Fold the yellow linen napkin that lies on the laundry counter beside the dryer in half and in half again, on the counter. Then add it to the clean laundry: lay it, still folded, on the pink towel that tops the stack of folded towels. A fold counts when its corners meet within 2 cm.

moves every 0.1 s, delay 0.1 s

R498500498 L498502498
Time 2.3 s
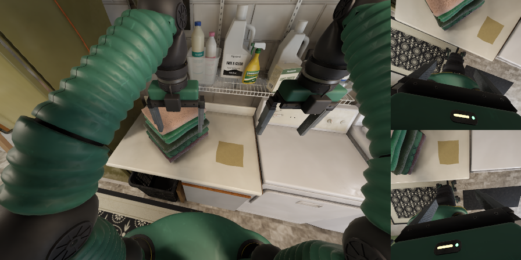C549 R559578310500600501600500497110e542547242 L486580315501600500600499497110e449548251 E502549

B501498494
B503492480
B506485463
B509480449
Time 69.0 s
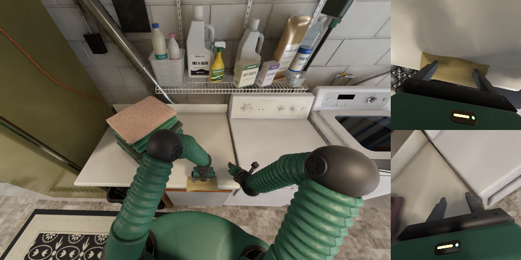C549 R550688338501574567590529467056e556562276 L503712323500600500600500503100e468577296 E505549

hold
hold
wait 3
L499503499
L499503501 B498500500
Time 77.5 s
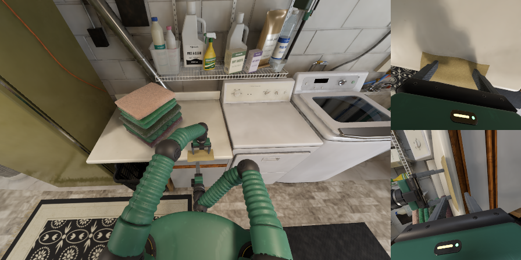C549 R498711347495528596501596472050e549640308 L505711372500600500600500505100e466608311 E504549

R498500519503500500500
R498501523503499500500
R498502522503499500500
R498502518504499500500
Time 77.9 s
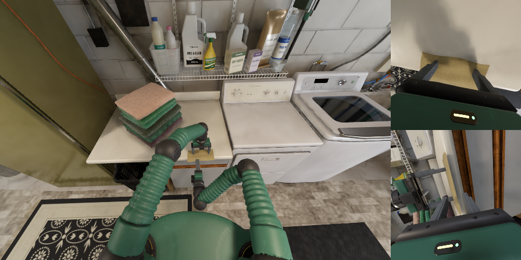C549 R498711356495524597501597476044e549640309 L505711372500600500600500505100e466608311 E504549

R497502514503499500500
R498502510503499500500
R498502508503500500500
R498502504
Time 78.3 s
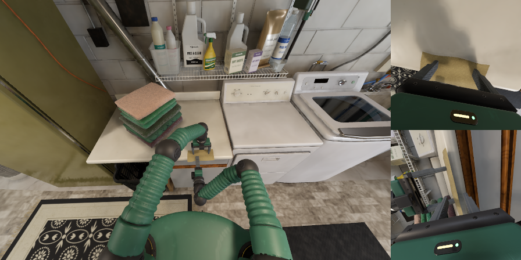C549 R498712361494519598501598481044e548641308 L505711372500600500600500505100e466608311 E504549

hold
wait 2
R499500500500500500460
R499500500500500500460
R499500500500500500460
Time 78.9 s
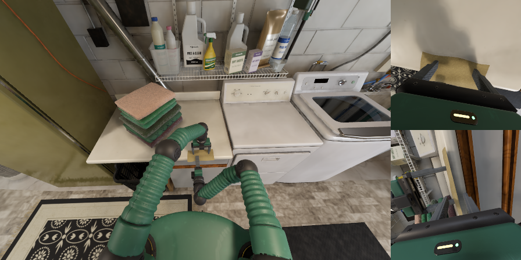C549 R498712361494519598501598481029e548641308 L505711372500600500600500505100e466608311 E504549

R499501500501500500471
R498501500
hold
hold
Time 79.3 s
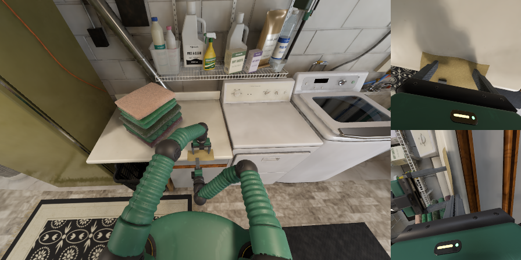C549 R498712361494518598501598482002e547641308 L505711372500600500600500505100e466608311 E504549

R499500500
hold
R499500501
hold
hold
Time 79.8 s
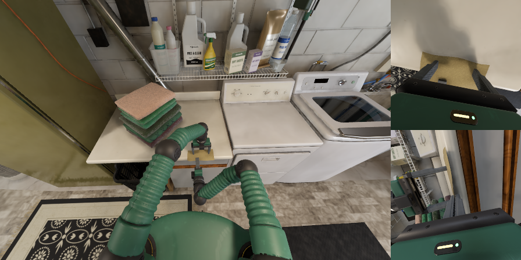C549 R498711361494518598501598482002e548641308 L505711372500600500600500505100e466608311 E504549

hold
L498495498500500500490
L498489498500500500490
R498499500 L498483497500500500480
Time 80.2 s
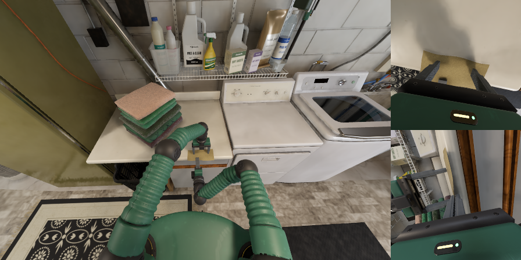C549 R498711361494518598501598482002e548641308 L505709372500600500600500505090e466606311 E504549

R498497499 L498478496
R498493499 L498470496499500500500
R499489499500499498500 L498464495497500499500
R497485499500498492500 L498461495495500499500
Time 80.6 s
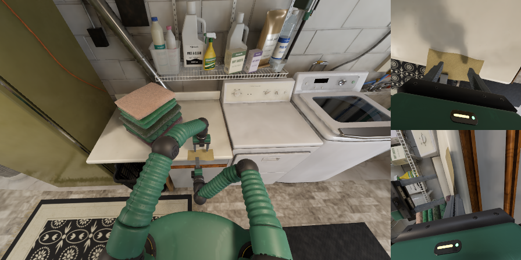C549 R498709361494519598502598481002e548638309 L505697371500600498600500505072e464599309 E504549

R495483500500497485500 L496461495494500500500
R494484500501496482500 L491462494494500500500
R495485499501496481500 L486463492493499500500
R495486499501496481500 L480470491493499500500
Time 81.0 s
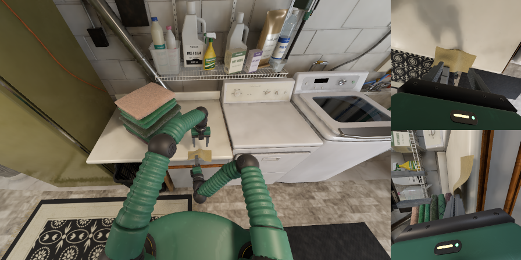C549 R496701361493519598526595483002e545629310 L502681369500600490600500505072e462595308 E504549

R494487499500497482500 L476479491493500500500
R494488499500497482500 L475488492494500499500
R494489498500496482500 L478494492494500499500
R495490498501496482500 L482498493493500500500
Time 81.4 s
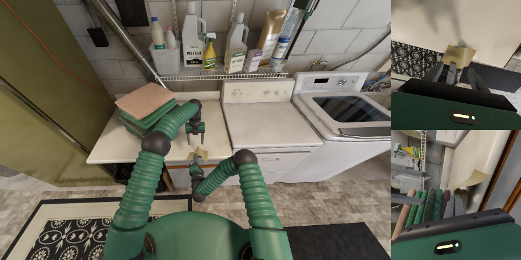C549 R495696360493521598551585486002e540621310 L494674367502598482600499505072e458593308 E504549

R496490498501496482500 L486500494494500500500
R496491499501497482500 L491501495496500500500
R495491498500497482500
R494492497500496482500
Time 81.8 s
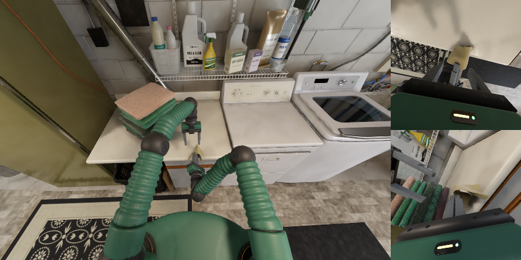C549 R493692360493522597571569490002e535614309 L491674366502597476600500506072e457597310 E504549

R495493497500496482500
R495494497501497482500
R495494497501497483500
R494495497500497483500
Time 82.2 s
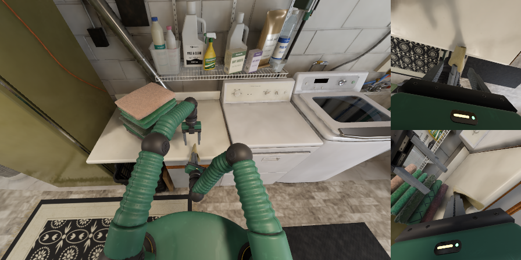C549 R492689359493522597587549495002e530608307 L491674366501597475600500506072e457597310 E504549

R494495497500496483500
R495496497500496483500
R495497496500497483500
R495498496501497483500
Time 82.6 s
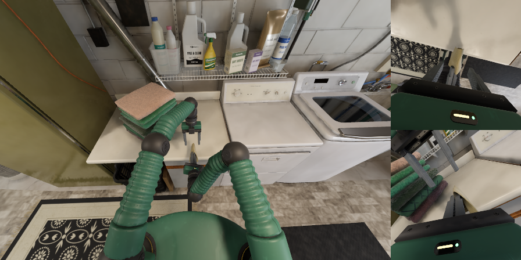C549 R490687358494524597596526500002e525603305 L491674366501597476600500506072e457597310 E504549

R495498496501496483500
R495499496500497483500
R495500496500497484500
R496500498500498490500
